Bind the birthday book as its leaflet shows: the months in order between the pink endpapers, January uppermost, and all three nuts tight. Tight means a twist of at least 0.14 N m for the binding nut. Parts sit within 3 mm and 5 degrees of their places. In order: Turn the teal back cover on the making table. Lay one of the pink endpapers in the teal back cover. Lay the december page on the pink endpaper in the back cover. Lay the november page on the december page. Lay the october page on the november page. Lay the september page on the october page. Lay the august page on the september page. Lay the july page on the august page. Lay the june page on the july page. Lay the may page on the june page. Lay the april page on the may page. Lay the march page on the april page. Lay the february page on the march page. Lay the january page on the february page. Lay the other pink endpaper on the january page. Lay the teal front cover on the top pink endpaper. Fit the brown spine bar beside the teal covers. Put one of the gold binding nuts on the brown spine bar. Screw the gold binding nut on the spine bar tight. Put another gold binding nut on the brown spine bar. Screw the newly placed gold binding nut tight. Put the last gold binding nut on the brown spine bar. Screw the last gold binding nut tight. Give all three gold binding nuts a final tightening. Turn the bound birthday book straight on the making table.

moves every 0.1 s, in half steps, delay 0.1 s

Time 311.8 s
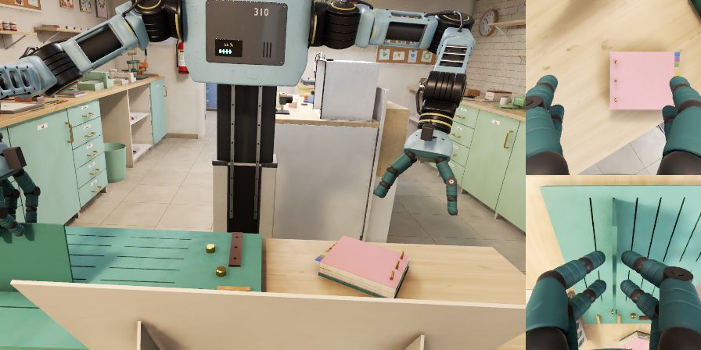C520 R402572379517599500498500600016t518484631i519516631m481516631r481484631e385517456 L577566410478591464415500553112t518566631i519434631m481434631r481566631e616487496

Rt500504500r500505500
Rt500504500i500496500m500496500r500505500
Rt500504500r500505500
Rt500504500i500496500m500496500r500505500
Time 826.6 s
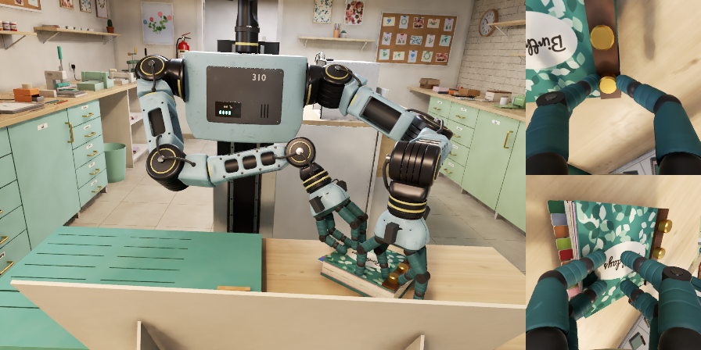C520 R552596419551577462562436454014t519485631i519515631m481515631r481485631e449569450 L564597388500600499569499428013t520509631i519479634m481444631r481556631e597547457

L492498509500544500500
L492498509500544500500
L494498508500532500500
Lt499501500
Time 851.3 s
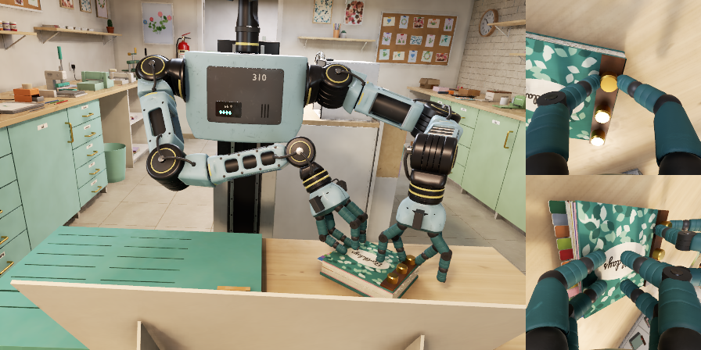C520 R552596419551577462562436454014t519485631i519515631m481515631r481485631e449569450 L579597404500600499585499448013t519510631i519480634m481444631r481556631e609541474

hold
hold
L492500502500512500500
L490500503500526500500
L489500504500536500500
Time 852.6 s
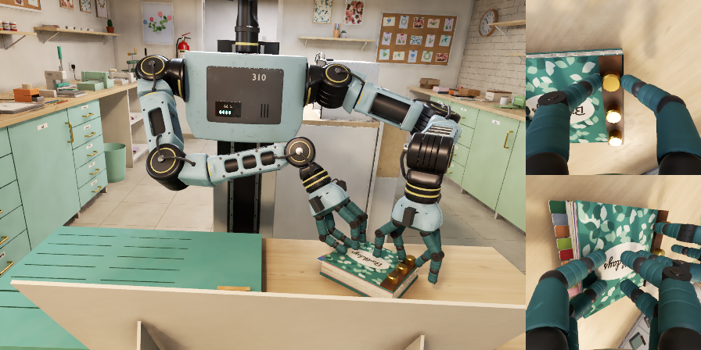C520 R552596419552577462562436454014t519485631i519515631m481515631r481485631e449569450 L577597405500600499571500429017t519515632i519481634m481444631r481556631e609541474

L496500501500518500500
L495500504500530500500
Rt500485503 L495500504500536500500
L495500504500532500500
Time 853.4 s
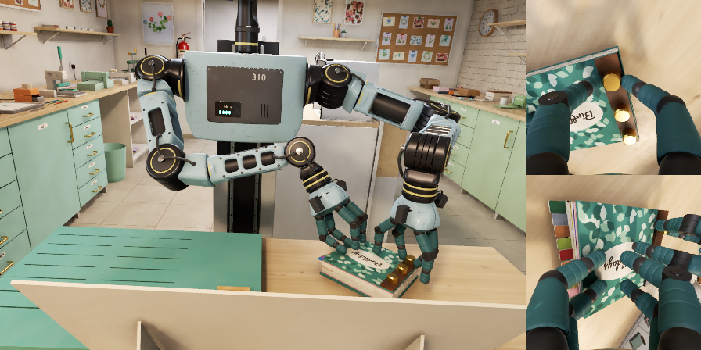C520 R552596419551577462562436454014t519485631i519515631m481515631r481485631e449569450 L576597405500600500553500416017t519515633i519482634m481444631r481556631e609541474

Lt500504498i500494498
hold
hold
Lt500502500i500497498
Li500499499
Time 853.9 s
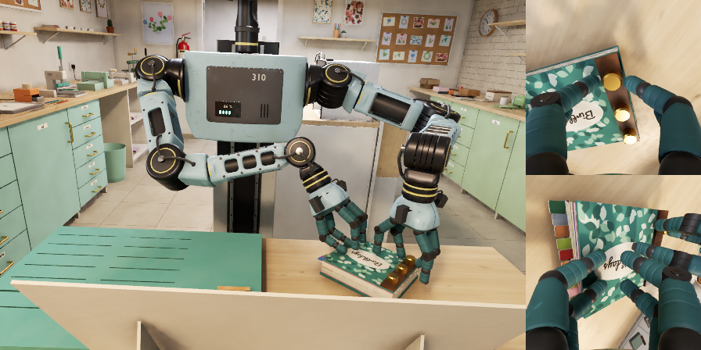C520 R552596419551577462562436454014t519485631i519515631m481515631r481485631e449569450 L576597405500600500553500416025t519519631i519477632m481444631r481556631e609541474

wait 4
Rt500485503 L502500499500490500500
Rr500484503 L503500497500476500500
L507500496500462500500
L507502496500454500500
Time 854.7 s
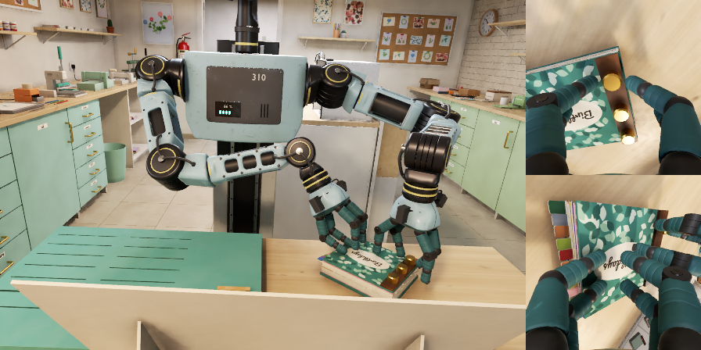C520 R552596419552577462562436454014t519485631i519515631m481515631r481485631e449569450 L576597405500600499558500418027t519520631i519476631m481444631r481556631e609541474

L507502496500446500500
L506502494500444500500
L508500493500444500500
L509500495500448500500
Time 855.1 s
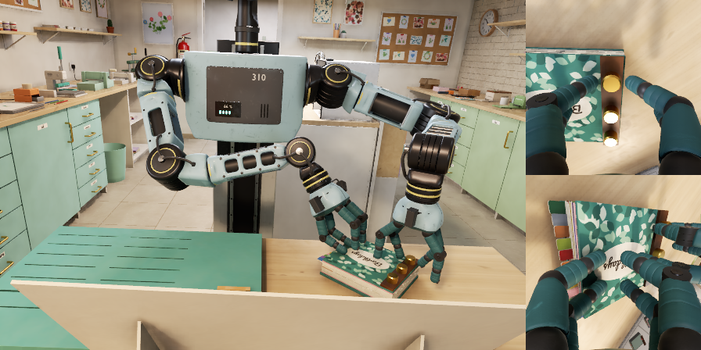C520 R552596419552577462562436454014t519485631i519515631m481515631r481485631e449569450 L578597404500600499578500438027t519520631i519476631m481444631r481556631e609542474

L508500498500456500500
L504500499500464500500
L502500499500478500500
hold
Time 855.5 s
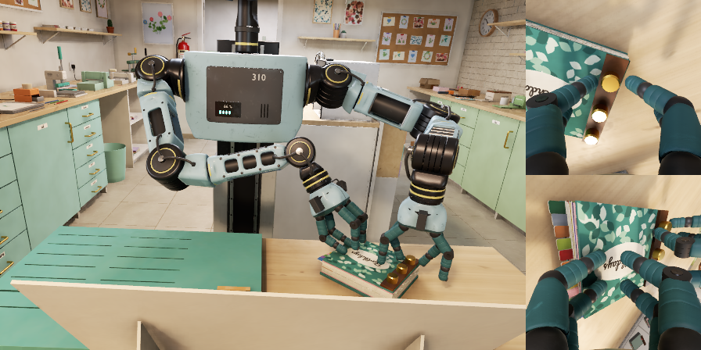C520 R552596419552577462562436454014t519485631i519515631m481515631r481485631e449569450 L579597404500600499592500461027t519520631i519476631m481444631r481556631e609542474

hold
hold
hold
Lt500490500i500506501
hold
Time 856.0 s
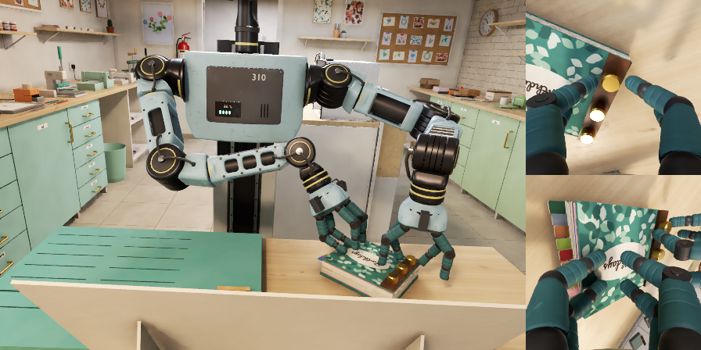C520 R552596419552577462562436454014t519485631i519515631m481515631r481485631e449569450 L579597404500600499594500466027t519520631i519476631m481444631r481556631e609542474

Li500506501
Lt500494499i500508500
Lt499492498
Li500509499
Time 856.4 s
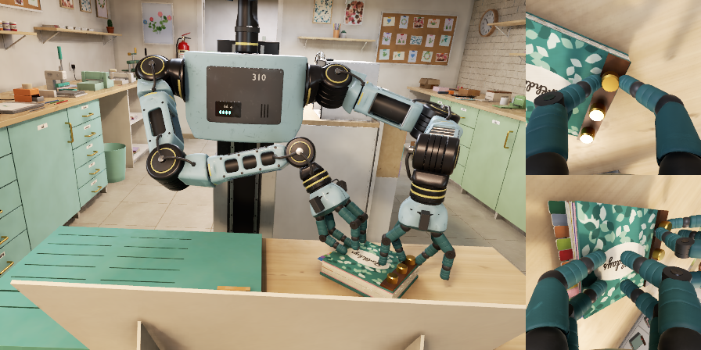C520 R552596419552577462562436454014t519485631i519515631m481515631r481485631e449569450 L579597404500600499594500466014t519512632i519482633m481444631r481556631e609542474

Lt499493497i500510498
Rt500484503 Lt500492497i500511497
Lt501492496
Lt501491495
Lt502491494
Rr500484504 Lt502490494
Lt502489494
Lt501490496
L498500501499504498500t499490498
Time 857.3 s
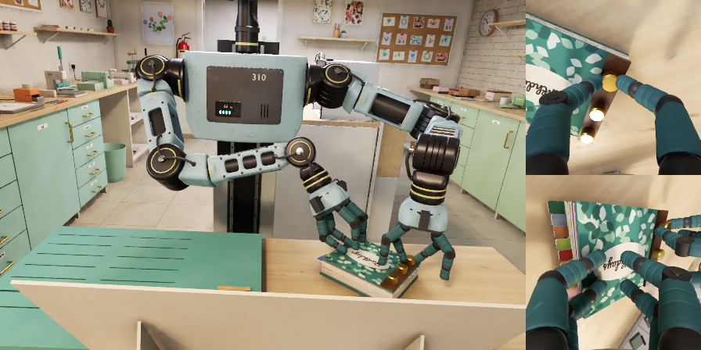C520 R552596419551577462562436454014t519485631i519515631m481515631r481485631e450569450 L579597404500600499594500465009t520509630i519484633m481444631r481556631e609542474

L496500501499514498500t498490499
L494502502500522500500t496491499
L494502502500528500500t496492499
Rt500485504 L492502500500524500500
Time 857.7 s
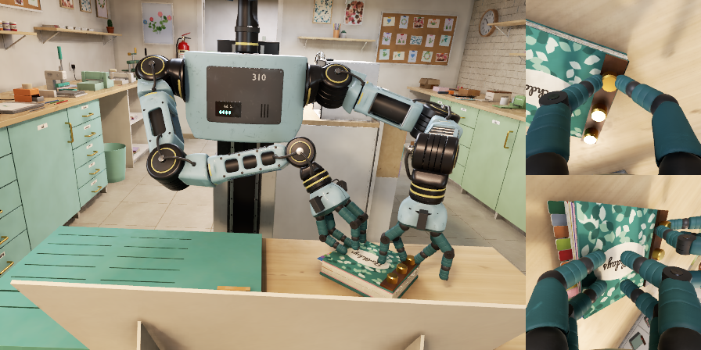C520 R552596419551577462562436454014t519485631i519515631m481515631r481485631e450569450 L579596404500600499591500458008t518508632i519484633m481444631r481556631e609542474

Lt501503498
Lt502507497
Lt503508497
Lt502504497
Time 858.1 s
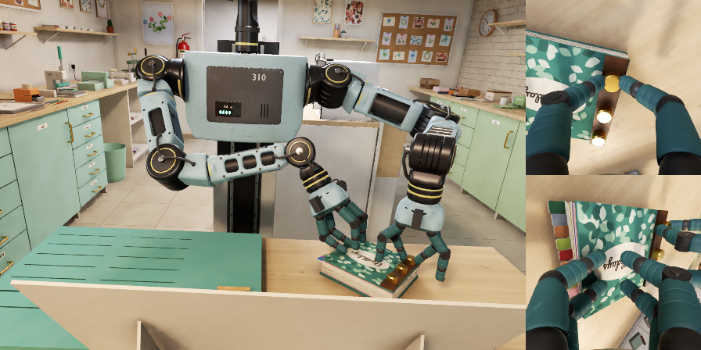C520 R552596419552577462562436454014t519485631i519515631m481515631r481485631e449569450 L578597404500600500587500451011t519513631i519486633m481444631r481556631e609542474

Lt500498499
Rr500483504 L504500499500502500500t499495501
L502500499500510500500t498494502
L500500500500520500500t497492502
L496500501500528500500t496492502
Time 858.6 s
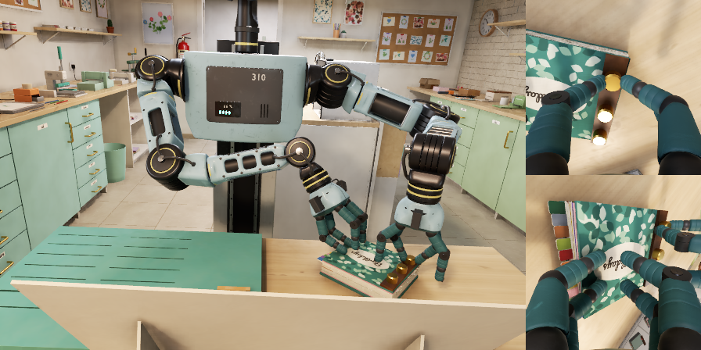C520 R552596419552577462562436454014t519485631i519515631m481515631r481485631e449569450 L578597404500600500587500450011t520514630i519486633m481444631r481556631e609542474

L496500501500528500500t497491501
L496502501500520500500t499488497
Lt502486493
Lt504492495
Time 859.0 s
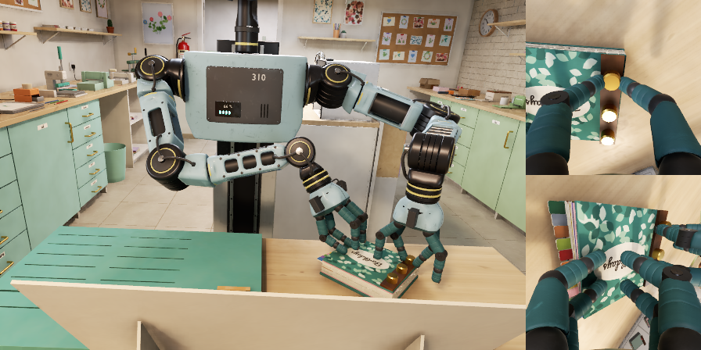C520 R552596419552577462562436454014t519485631i519515631m481515631r481485631e449569450 L578597404500600499579500438010t516511635i519485633m481444631r481556631e609542474

L499500503500502500500
L499500503
Rr500483503
L501500502500504500500
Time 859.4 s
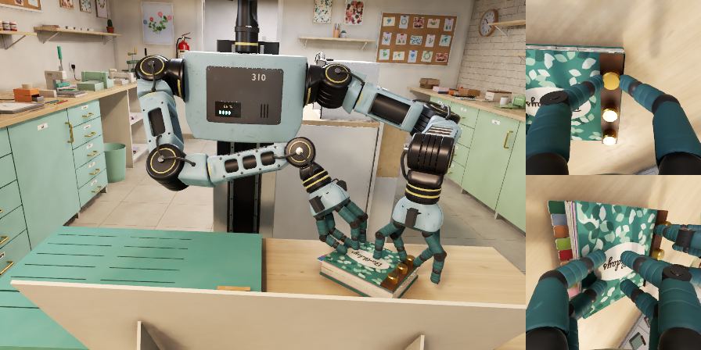C520 R552596419552577462562436454014t519485631i519515631m481515631r481485631e450569450 L577597404500600499576500436010t519511633i519485633m481444631r481556631e609542474

L499500504500514500500
Rt500484503 L499500504500522500500
L497500505500528500500
L497500505500524500500
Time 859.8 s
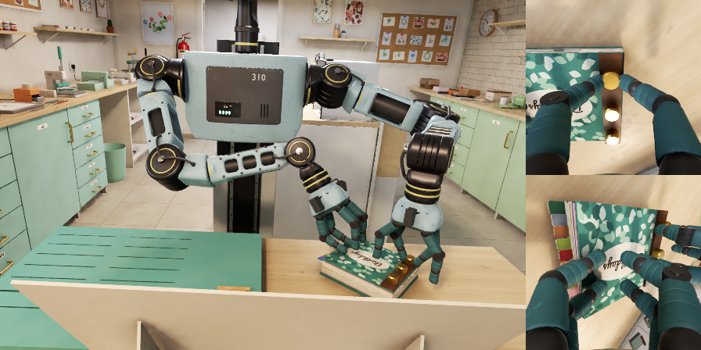C520 R552596419552577462562436454014t519485631i519515631m481515631r481485631e449569450 L577597404500600499572500431010t519511633i519485633m481444631r481556631e609542474

hold
hold
hold
hold
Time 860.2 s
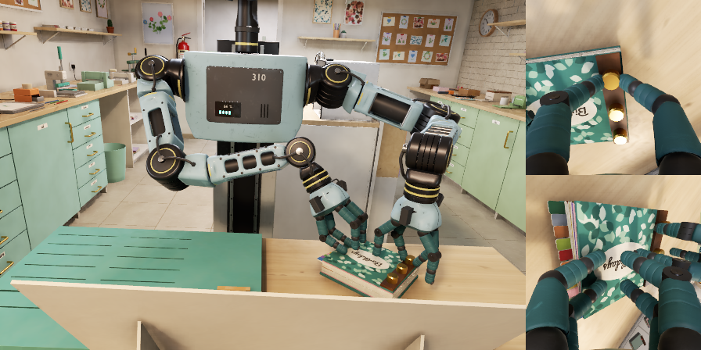C520 R552596419552577462562436454014t519485631i519515631m481515631r481485631e449569450 L577597405499600499565500424010t520511633i519485633m481444631r481556631e609541474

L501500502500510500500
L499500504500520500500
L497500505500526500500
Rt500485503 L497500505499528498500
